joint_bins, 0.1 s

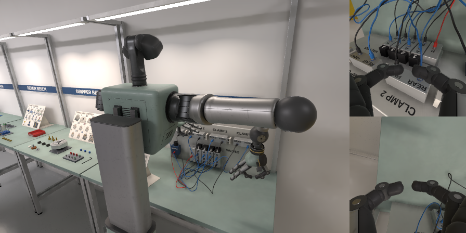R joints 67 111 -88 136 -66 -8 2, 253 -467 221, 7 3 -100, -35 94 0, 12, tips 0 -16 129, 23 102 129, 0 14 131, -23 103 129. L joints 73 33 -77 115 -68 -15 71, 481 -22 277, 17 -48 -86, 10 88 -47, 12, tips 0 15 129, 23 -100 131, 0 -14 130, -23 -101 131. Torso joints 925. Base. Camera -587 -534 793, 83 47 -31, 48 -87 -5

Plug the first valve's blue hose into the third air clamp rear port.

128 128 128 128 128 128 128 23 128 128 128 128 128 128 128 128 128 128 128 128 128 138 129 134 125 131 123 24 128 128 128 128 128 128 128 128 128 128 128 128 128 128 128 128
